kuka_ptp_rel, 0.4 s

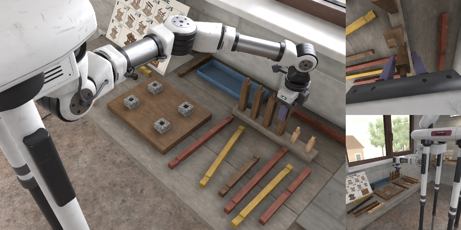R joints -9 86 99 61 90 80 38, 843 -239 126, 0 0 -100, 100 0 0, 40. Torso joints 686. Base. Camera 35 -552 925, 48 51 -72, 72 -69 -1

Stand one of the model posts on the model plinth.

PTP_REL {A1 -0.01, A2 -0.01, A3 0.01, A4 -0.10, A5 -0.04, A6 0.03, A7 -0.28}
GRIP(0.0)
